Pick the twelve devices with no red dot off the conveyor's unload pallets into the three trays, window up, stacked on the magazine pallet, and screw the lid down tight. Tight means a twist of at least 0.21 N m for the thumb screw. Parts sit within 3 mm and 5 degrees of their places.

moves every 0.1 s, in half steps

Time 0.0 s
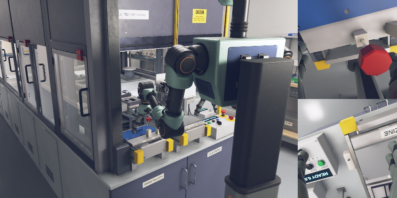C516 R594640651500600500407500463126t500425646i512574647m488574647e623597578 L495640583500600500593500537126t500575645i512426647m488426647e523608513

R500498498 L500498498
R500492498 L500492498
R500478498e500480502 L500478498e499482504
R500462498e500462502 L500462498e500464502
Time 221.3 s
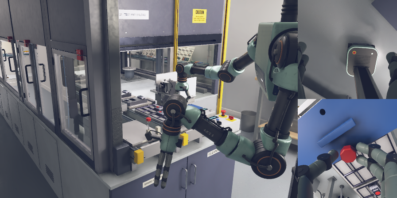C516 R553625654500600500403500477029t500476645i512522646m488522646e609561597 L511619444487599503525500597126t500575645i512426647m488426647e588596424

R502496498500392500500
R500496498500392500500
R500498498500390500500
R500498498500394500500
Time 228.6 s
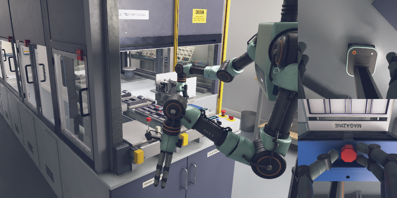C516 R552626654501600500568500573029t500476646i512522646m488523647e607561597 L511619444487599503525500597126t500575645i512426647m488426647e588596424

R503496497500392500500
R505496497500394500500
R503496497500392500500
R505498497500392502500
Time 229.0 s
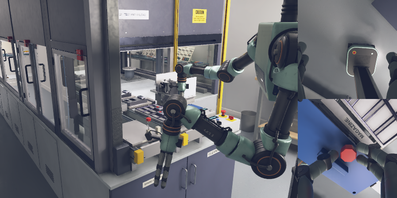C516 R553626654501600500497500600029t500476646i512522646m488523647e608561597 L511619444487599503525500597126t500575645i512426647m488426647e588596424

R505498497500392502500
R505496497500392500500
R503496497500394500500
R502498498500392500500
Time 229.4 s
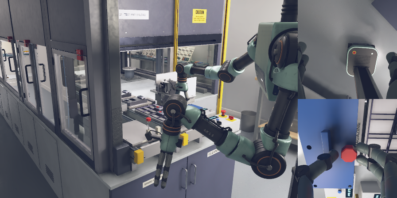C516 R553626654500600500427500568029t500477646i512522646m488523647e609561597 L511619444487599503525500597126t500575645i512426647m488426647e588596424

R502498498500394500500
R502496498500394500500
R500496498500392500500
R502496498500390500500
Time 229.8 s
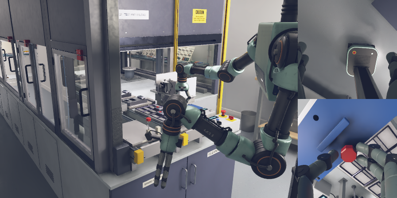C516 R553626654500600500400500497029t500477646i512522646m488523647e608561597 L511619444487599503525500597126t500575645i512426647m488426647e588596424

R500498498500392502500
R502496498500392502500
R500496498500390500500
R500496498502390500500
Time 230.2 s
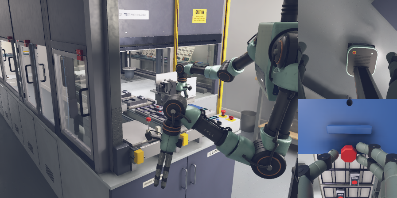C516 R553626655500600500432500427029t500477646i512522646m488523647e608561597 L511619444487599503525500597126t500575645i512426647m488426647e588596424

R500498498500392500500
R500498498500394500500
R499496496500392500500
R501496496502392500500
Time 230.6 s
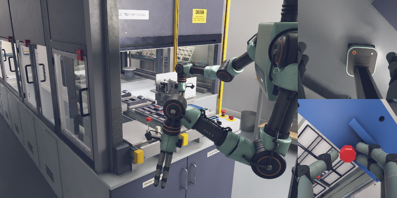C516 R553626655500600500504500400029t500477646i512522646m488523647e607561597 L511619444487599503525500597126t500575645i512426647m488426647e588596424

R501496496502394500500
R501496496500400500500
R501496496500436500500
hold
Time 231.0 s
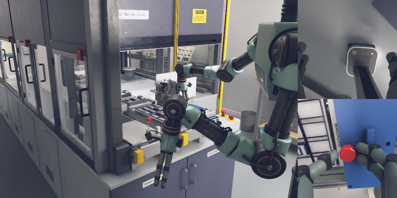C516 R552626654500600500558500418029t500477646i512522646m488523647e607561597 L511619444487599503525500597126t500575645i512426647m488426647e588596424

R502498498500496500500
hold
hold
R501494496t500504500i500496500m500495500
Rt500505500
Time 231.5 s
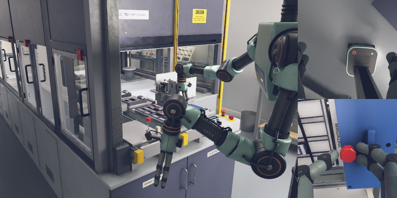C516 R552626655500600500558500419028t500477646i512522646m488522647e607561597 L511619444487599503525500597126t500575645i512426647m488426647e588596424

Rt500505500i500496500m500495500
R500496498500508500500t500505500i500496500m500495500
R502496498500544500500t500500499i500495500m500496500
R503498497500584500500t500504499i500498499m500497499
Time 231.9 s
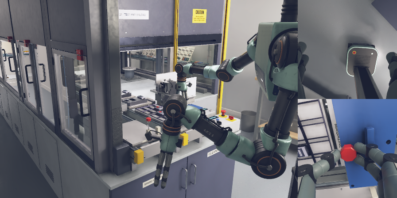C516 R552625655500600499547499412020t500481646i512519647m488517647e607560597 L511619444487599503525500597126t500575645i512426647m488426647e588596424

R503498497502602500500t500509496i500493497m500493497
R503498497502608500500t500513495i500493497m500492496
R503496497500608500500m500492497
R503496497500610500500t500513495i500492497m500491497
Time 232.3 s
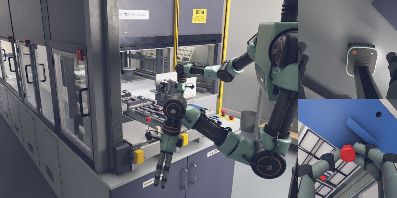C516 R553626655500600500473500404018t500482645i512517646m488516646e608561597 L511619444487599503525500597126t500575645i512426647m488426647e588596424

R503496497500608500500t500513495i500491497
R503496495500610500500t500514495m500490497
R503496495500610500500
R503496495500608500500t500515494i500489497m500489496
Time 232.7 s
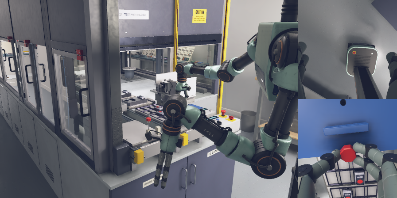C516 R553626655500600500412500452017t500482645i512517646m488516646e608561597 L511619444487599503525500597126t500575645i512426647m488426647e588596424

R501496494502608500500t500516494m500488496
R501496494502608500500i500489496
R501496494500606500500
R501496494500610500500
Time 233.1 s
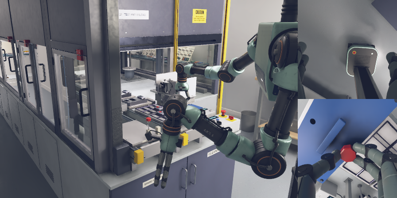C516 R553626654500600500404500527017t500483645i512517646m488516647e609561597 L511619444487599503525500597126t500575645i512426647m488426647e588596424

R499496494500610500500
R499496494500608500500
R499496494500610500500
R499496496500608500500
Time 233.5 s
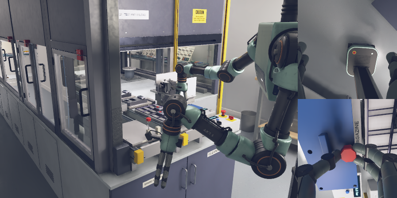C516 R553626654501600500452500588017t500483645i512517646m488516647e608561597 L511619444487599503525500597126t500575645i512426647m488426647e588596424

R499496496502606500500
R499496496502608500500
R499498496500608500500
R498498498500610500500
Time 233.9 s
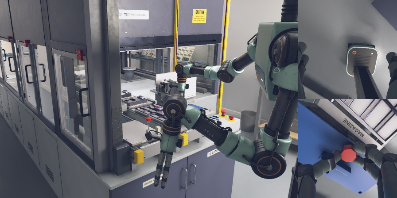C516 R552626654501600500528500596017t500483645i512517646m488516647e608561597 L511619444487599503525500597126t500575645i512426647m488426647e588596424

R500496498500606500500
R500496498502608500500
R500498498502608500500
R500498498500608500500
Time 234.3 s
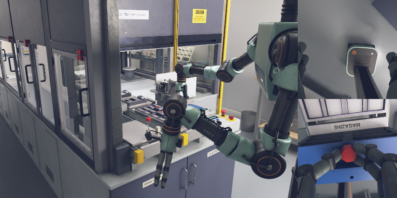C516 R552626654501600500588499548017t500483645i512517646m488516647e607561597 L511619444487599503525500597126t500575645i512426647m488426647e588596424

R500496498500608500500
R500498498500608500500
R502498498500608500500
R503496497500600500500
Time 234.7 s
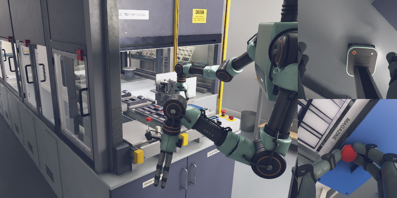C516 R552626655500600499596499471017t500483645i512517646m488516647e606560597 L511619444487599503525500597126t500575645i512426647m488426647e588596424

R503498497502562500500
R503498497502524500500
hold
hold
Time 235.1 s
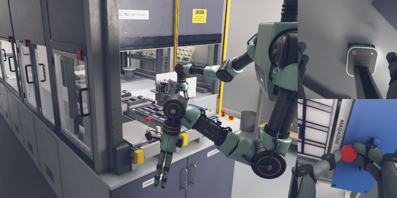C516 R552626655500600500584500446017t500483645i512517646m488516647e607561597 L511619444487599503525500597126t500575645i512426647m488426647e588596424

Rt500511495i500491497m500490496
Rt500504499i500497499m500497499
Rt500499500i500501500m500501500
Rt500498500i500502500m500502500
R501498496t500497500i500503500m500503500
Rt500496500i500504500m500504500
Ri500504500m500504500
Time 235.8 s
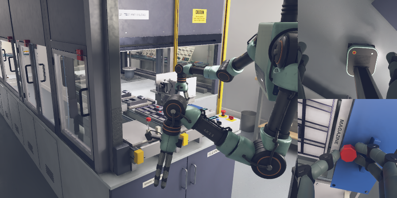C516 R552626654500600500584500446024t500479646i512521646m488520647e607561597 L511619444487599503525500597126t500575645i512426647m488426647e588596424

hold
R503496497500494500500i500501500m500502500
R503496497500458500500
R501496496500416500500
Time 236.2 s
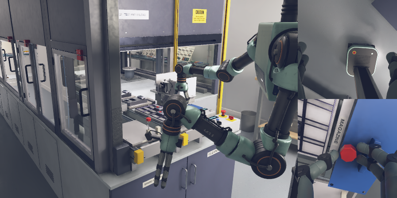C516 R552626654500600500590500457029t500477646i512523646m488523647e607561597 L511619444487599503525500597126t500575645i512426647m488426647e588596424

R501496496500396500500
R501496496500394500500t500499500
R503496495500392500500
R503496495500390500500
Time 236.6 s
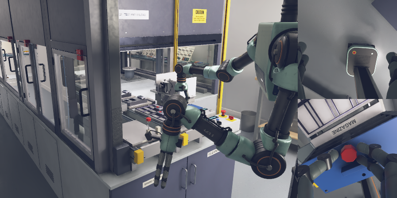C516 R552626654501600500595500532030t500476646i512523646m488523647e607561597 L511619444487599503525500597126t500575645i512426647m488426647e588596424

R503496497500394500500
R503498497500392500500
R503498495500392502500
R503498495500392502500
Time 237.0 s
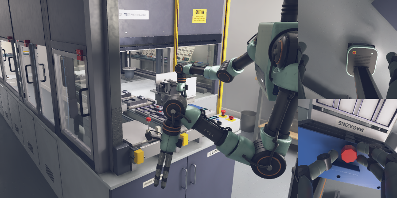C516 R552626654500600500544500590030t500476646i512523646m488523647e608561597 L511619444487599503525500597126t500575645i512426647m488426647e588596424

R505496497500394500500
R505496497500392500500
R502496498500392500500
R502496498500392500500
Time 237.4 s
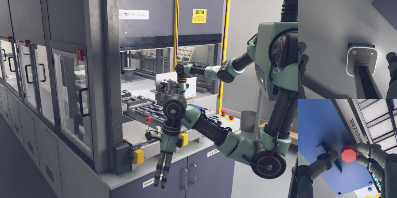C516 R553626654500600500467500595030t500476646i512523646m488523647e608561597 L511619444487599503525500597126t500575645i512426647m488426647e588596424

R503496497500394500500
R505498497500390500500
R504498499500392500500
R502496498500392500500
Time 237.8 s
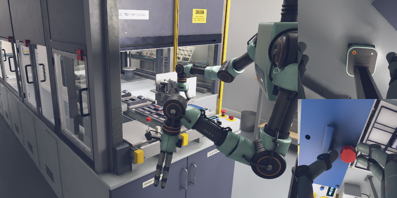C516 R553626654500600500410500544030t500476646i512523646m488523647e608561597 L511619444487599503525500597126t500575645i512426647m488426647e588596424

R502496498500392500500
R502496498500392500500
R500496498500394500500
R500496498500390502500
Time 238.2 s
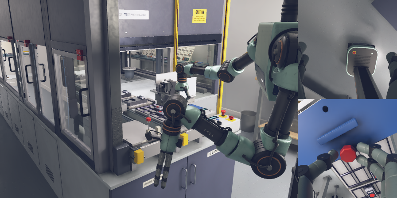C516 R553626654500600500405500469030t500476646i512523646m488523647e608561597 L511619444487599503525500597126t500575645i512426647m488426647e588596424

R500498498500390502500
R502498498500392500500
R500498498502390500500
R500496498502392500500
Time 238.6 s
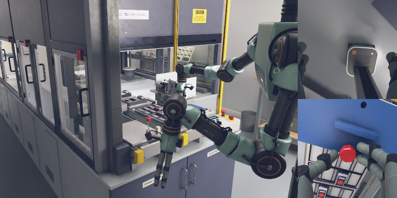C516 R553626655500600500457500410030t500476646i512523646m488523647e608561597 L511619444487599503525500597126t500575645i512426647m488426647e588596424

R500496498500394500500
R501496496500392500500
R499498496500390500500
R501496496500400500500
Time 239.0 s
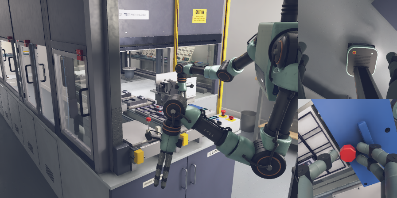C516 R552626655500600499534500406030t500476646i512523646m488523647e607561597 L511619444487599503525500597126t500575645i512426647m488426647e588596424

R501496496500438500500
R501496496502476500500
hold
hold
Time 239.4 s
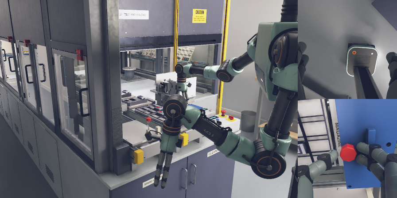C516 R552626654500600500559500419030t500476646i512523646m488523647e607561597 L511619444487599503525500597126t500575645i512426647m488426647e588596424

R504496499t500504500i500496500m500495500
Rt500505500
Rt500505500i500496500m500495500
R502496498500508500500t500505500i500496500m500494500
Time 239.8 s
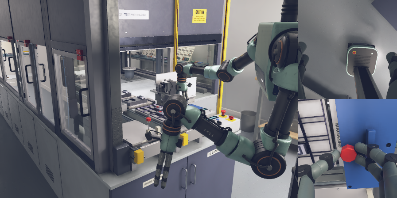C516 R552626655500600500558500419023t500480646i512520646m488519647e607561597 L511619444487599503525500597126t500575645i512426647m488426647e588596424

R502496498500544500500t500500499i500496501m500499500
R503496497500582500500i500495500
R503498497500602500500t500506498i500497499m500494498
R502498498500610500500t500516495i500491496m500486495
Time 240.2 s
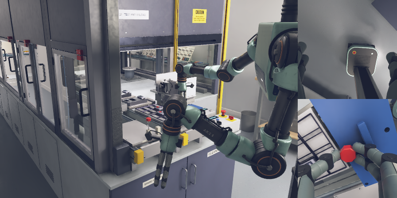C516 R553626655500600500512500401020t500480645i512517647m488518647e607561597 L511619444487599503525500597126t500575645i512426647m488426647e588596424

R502496498500608500500t500525490i500484493m500480492
R503496497500606500500t500525488i500481492m500478491
R501496496502608500500t500520491i500484494m500481493
R501496494502610500500t500518492i500485494m500482493
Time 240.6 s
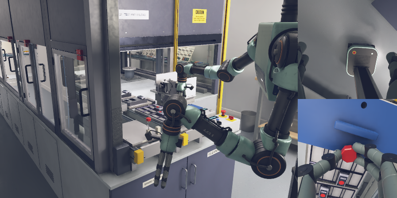C516 R553626655500600500438500421016t500484645i512516646m488517647e608561597 L511619444487599503525500597126t500575645i512426647m488426647e588596424

R501496496500608500500t500520491m500481493
R501496496500606500500m500482493
R501496496500610500500
R501496496502610500500t500519491i500486494m500483493
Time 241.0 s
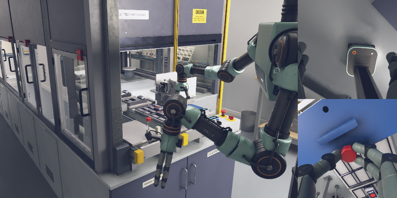C516 R553626654500600500401500489016t500483645i512516646m488517647e608561597 L511619444487599503525500597126t500575645i512426647m488426647e588596424

R501496496502606500500
R500496498500606500500t500518492
R500496498500610500500
R500496498500610500500
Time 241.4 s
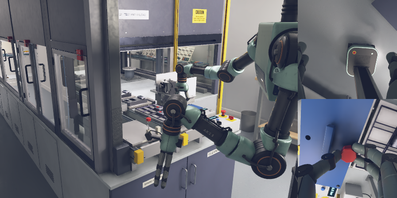C516 R553626654500600500422500562016t500483645i512516646m488517647e608561597 L511619444487599503525500597126t500575645i512426647m488426647e588596424

R500496498502606500500
R500496498502606500500
R502496498500610500500
R502496498500610500500t500519491
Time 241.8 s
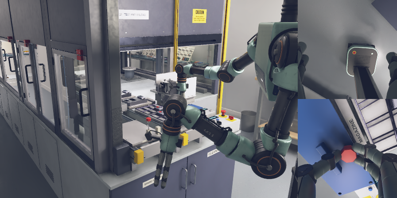C516 R552626654500600500488500599016t500483645i512516646m488517647e608561597 L511619444487599503525500597126t500575645i512426647m488426647e588596424

R502496498500608500500
R502496498502610500500
R502496498502610500500
R502496498500610500500
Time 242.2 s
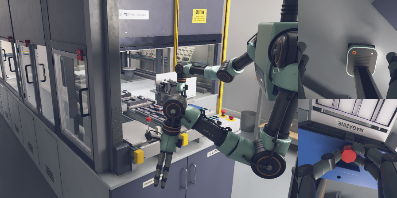C516 R552626654500600500562500578016t500483645i512516646m488517647e608561597 L511619444487599503525500597126t500575645i512426647m488426647e588596424

R502496498500608500500
R502496498500604500500
R503496497500580500500
R503496497500488500500t500520491m500482493
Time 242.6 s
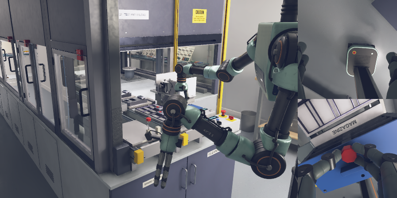C516 R552626654500600500598500520016t500483645i512516646m488517647e607561597 L511619444487599503525500597126t500575645i512426647m488426647e588596424

hold
hold
hold
hold
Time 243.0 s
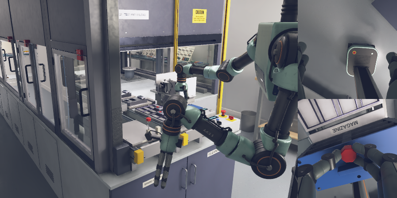C516 R552626654500600500593500536016t500483645i512516646m488516647e607561597 L511619444487599503525500597126t500575645i512426647m488426647e588596424

R503496497500504500500
R503496497502508500500
R503496497502510500500
R503496497500510500500i500487495m500484494
